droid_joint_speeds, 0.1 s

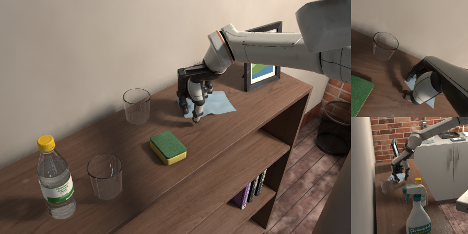R joints -36 2 109 -20 44 4, 511 329 982, -9 -4 -100, 90 44 -10, 15, tips 21 41 177, 30 92 178, 1 62 106, -14 57 94, -31 55 85. Torso joints 423. Camera -340 378 1631, 79 0 -62, 3 -100 3

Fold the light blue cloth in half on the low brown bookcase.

[0.00, 0.01, 0.01, 0.00, -0.03, 0.02, 0.89, 0.000, 0.000, 0.000, 0.000, 0.000, 0.000, 0.000, 0.000, 0.000, 0.000, 0.000, 0.000, 0.000, 0.000, 0.000, 0.000]
